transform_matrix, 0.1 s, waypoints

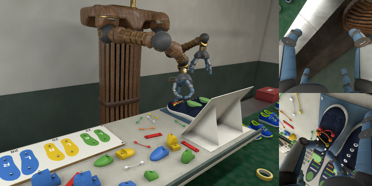R 505 114 111, 42 -34 -84, 50 86 -10, 13, tips 0 -17 163, 144 0 159, 0 16 163, -145 0 158. L 267 605 220, 0 0 -100, 0 -100 0, 195, tips 0 110 179, 110 0 179, 0 -110 179, -110 0 179. Base. Camera 1336 -947 557, -74 60 -31, 62 79 4
right matrix: -0.755 0.503 0.420 0.505 0.382 0.859 -0.341 0.114 -0.533 -0.097 -0.841 0.111; gripper: 0.013; thumb: 0.000 -0.017 0.163; index: 0.144 0.000 0.159; middle: 0.000 0.016 0.163; ring: -0.145 0.000 0.158
left matrix: 1.000 0.000 -0.002 0.267 0.000 -1.000 -0.002 0.605 -0.002 0.002 -1.000 0.220; gripper: 0.195; thumb: 0.000 0.110 0.179; index: 0.110 0.000 0.179; middle: 0.000 -0.110 0.179; ring: -0.110 0.000 0.179
base: 0.000 0.000 0.000

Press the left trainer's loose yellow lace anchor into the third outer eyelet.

right matrix: -0.886 0.242 0.395 0.500 0.141 0.953 -0.269 0.112 -0.442 -0.183 -0.878 0.125; index: 0.146 0.000 0.158; middle: 0.000 0.015 0.163; ring: -0.146 0.000 0.158
left matrix: 1.000 0.000 -0.001 0.267 0.000 -1.000 -0.001 0.605 -0.001 0.001 -1.000 0.220
